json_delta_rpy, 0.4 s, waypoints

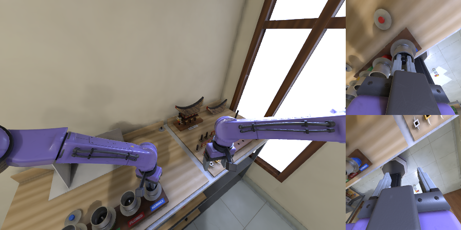R 391 -242 245, 0 0 -100, 0 -100 0, 74. L 406 34 149, 0 1 -100, -49 -87 -1, 14. Base. Camera 137 -16 715, 80 -14 -58, -18 -98 0

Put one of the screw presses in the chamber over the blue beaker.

{"left": {"position": {"x": 1.2, "y": -0.4, "z": -7.2}, "rotation": {"roll": -0.1, "pitch": -0.1, "yaw": -0.2}, "grip": 0.00}, "base": {"forward": 0.0, "left": 0.0, "turn_left": -0.1}}
